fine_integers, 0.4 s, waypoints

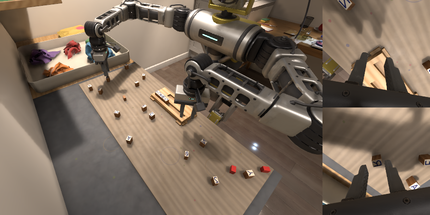R 446 -353 70, 0 -1 -100, 55 84 -1, 31. L 330 129 86, 0 -1 -100, 67 -74 1, 31. Base. Camera 640 348 513, -43 -53 -73, -78 62 2
44614,-35326,7035,9020,30087,-90,3093,32956,12922,8566,29247,11254,-86,3094,0,0,0

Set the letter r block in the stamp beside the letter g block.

44610,-35313,7046,9019,30083,-101,3093,33736,21156,8251,31122,3736,8,3094,-7,-5,-1
